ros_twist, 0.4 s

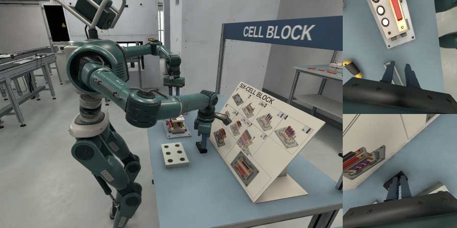R 464 -321 34, 0 0 -100, -44 -90 0, 8. L 406 37 123, 1 -1 -100, -84 54 -1, 28. Base. Camera 208 -950 484, 16 89 -42, 98 -18 -1

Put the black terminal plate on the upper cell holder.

right_twist: {linear: {x: 0.000, y: 0.000, z: 0.000}, angular: {x: 0.00, y: 0.00, z: 0.00}}
right_gripper: {position: 0.000}
left_twist: {linear: {x: 0.061, y: 0.219, z: -0.033}, angular: {x: 0.00, y: 0.01, z: -0.91}}
left_gripper: {position: 0.028}
cmd_vel: {linear: {x: 0.000, y: 0.000}, angular: {z: 0.000}}
